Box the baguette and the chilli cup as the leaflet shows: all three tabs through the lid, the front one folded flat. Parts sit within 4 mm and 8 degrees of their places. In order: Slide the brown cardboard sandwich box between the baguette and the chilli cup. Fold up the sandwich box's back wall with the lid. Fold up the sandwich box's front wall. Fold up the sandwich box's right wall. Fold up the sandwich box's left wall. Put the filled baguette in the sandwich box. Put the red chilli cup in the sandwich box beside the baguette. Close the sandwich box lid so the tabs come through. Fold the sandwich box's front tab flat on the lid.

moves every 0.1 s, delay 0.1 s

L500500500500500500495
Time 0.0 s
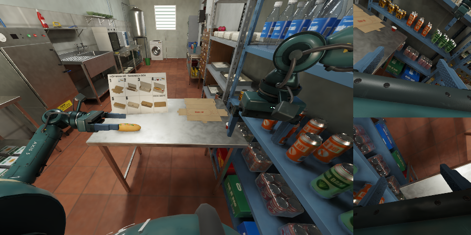C537 R552558313500600501402500522110e603487260 L444570346598516515520470407110e388588267

L509502498501501502500
L522505494502502506492
L537508490503503511500
L548511487504504514492
L554513486504505515500
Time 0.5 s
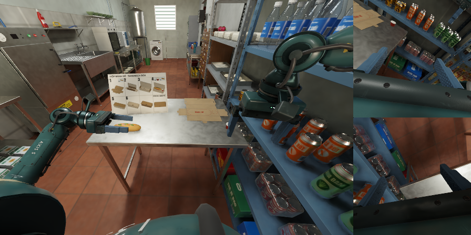C537 R552558313500600501402500521110e603487260 L457573342595528512519476405090e388587269

L556514486504505516492
L556513485505505516500e508495527
L555512485505505516492e515498532
L555512486505505516500e523500537
L555513486504505516492e531501541
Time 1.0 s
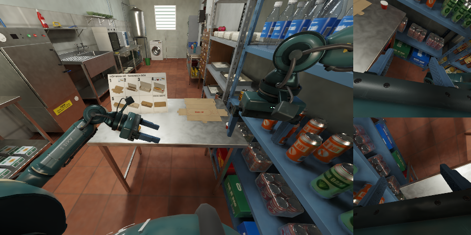C537 R552558313500600501402500521110e603487260 L486580335584553507515489402073e393585283

L555513486504504516500e540503542
L555512486505504516497
L548510488505504514500
L537508491503504511500
L522505494502502507500
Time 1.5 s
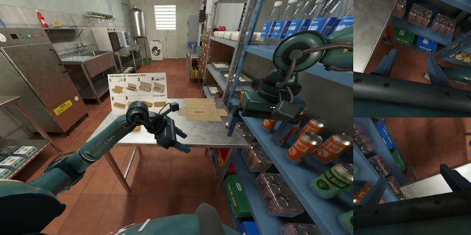C537 R552558313500600501402500521110e603487260 L513586328568574505508500400062e414586302

hold
L502500499
L500500500
hold
B502501500
B508505502
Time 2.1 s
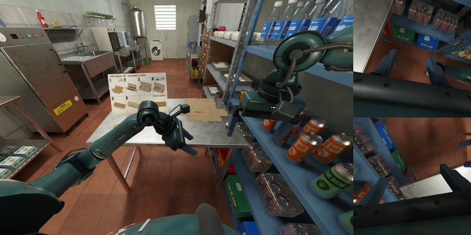C537 R552558313500600501402500521110e603487261 L514586328567574506508501400062e417585304

B516510503
B525515505
B532519507
B539523509
B545527509
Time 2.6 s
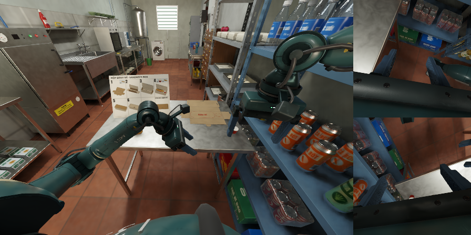C537 R552558313500600501402500521110e602487263 L514586328567574506508501400062e416585306

B551531510
B555533511
B558535513
B561537513
B562538513
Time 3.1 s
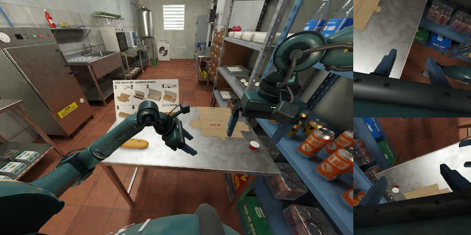C537 R552558313500600501402500521110e603487261 L514586328567574506508501400062e417585304

B562538513
B561537513
B559536512
B556534512
B552531511
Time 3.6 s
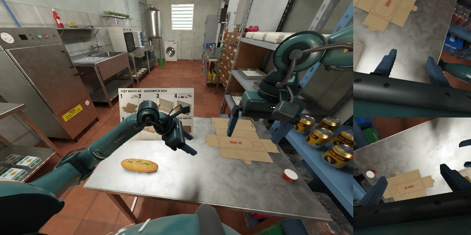C537 R552558313500600501402500521110e602487264 L514586328567574506508500400062e416585306

B547528510
B541524508
B534521507
B526516506
B518511504
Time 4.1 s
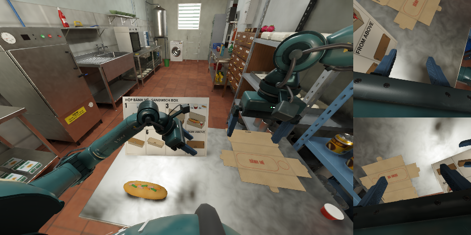C537 R552558313500600500402500521110e602487262 L514586327567574506508500400062e417585304

B510506502
hold
hold
hold
hold
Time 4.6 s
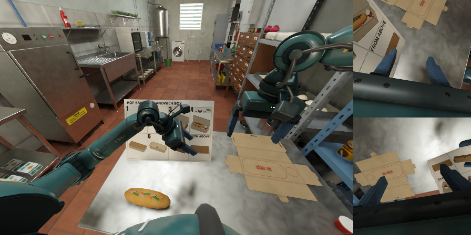C537 R552558313500600501402500521110e603487260 L514586328567574506508501400062e417585304

hold
hold
hold
R500502500 L500502500
R500508500e500508500 L500508500e500508500
R500517500e500517500 L500517500e500517500
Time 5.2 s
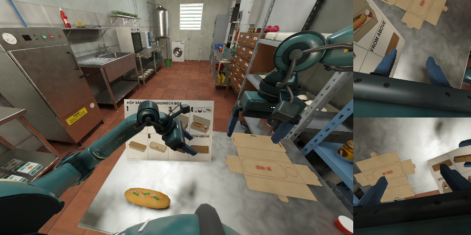C537 R552558313500600501402500522110e603488261 L514587328567574506508501400062e417586303

R500524500e500523500 L500524500e500523500
R500525500e500523501 L500525500e499524499
R500523500e500522500 L500523500e500522499
R500517500e500520499 L500517500e501520502
R500509500e500512499 L500508500e501511502
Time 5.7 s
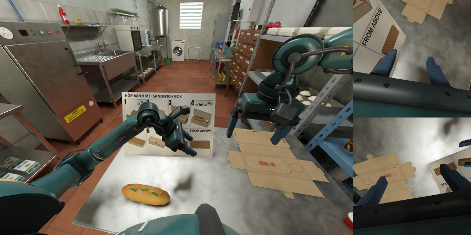C537 R552559313500600501402500521110e603489261 L514588328567574506508500400062e417587303

hold
hold
hold
hold
hold
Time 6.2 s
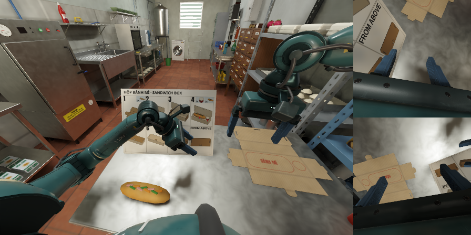C537 R552558313500600501402500521110e603487260 L514586328567574506508501400062e417586304

R501500500500501500500
R504499501501503499500
R510497502501505499500
R515495502502509499500
R521494502503512498500e504495486
R526492502503516497500e503493482
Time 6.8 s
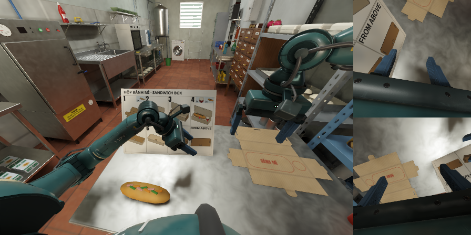C537 R557557314501600503405500531110e605486257 L514586327567574506508500400062e417586303

R531490502504519497500e505494480
R535489501505522498500e507495476
R540488499506524498500e508495473
R543487496506527499500e508496470
R546486494506530500500e508497467
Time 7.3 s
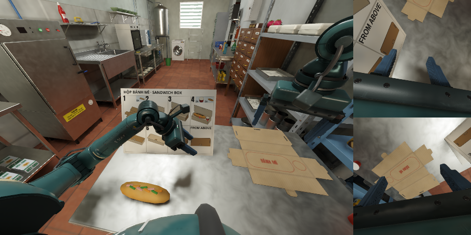C537 R577550313507599510427499568110e608484244 L514586328567574506508500400062e417585304

R548487490507532501500e509499465
R550488487507533501500e510502463
R550490483507535503500e510506462
R549493481508536505500e510510461 L500501500
R547496478508537506500e510513461
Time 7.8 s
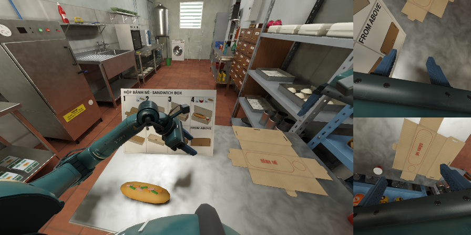C537 R600545307510598516473487595110e614486224 L514586327567574506508500400062e417585304

R544500476507538508500e510516463
R540505475507538510500
R535511476506537512500
R530516477505536513500e511527471
R525520480504535514500e511530475
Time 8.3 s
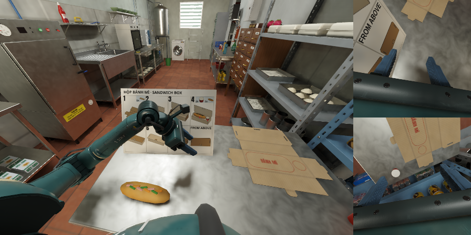C537 R620548295505597523540477589110e620498206 L514586328567574506508500400062e417585304

R519524484503533515500e511533479
R513527488502531516500e510534484
R506528492501529517500e510535489
R500529497500527517500e510534494
R495529501498525516500e510533499
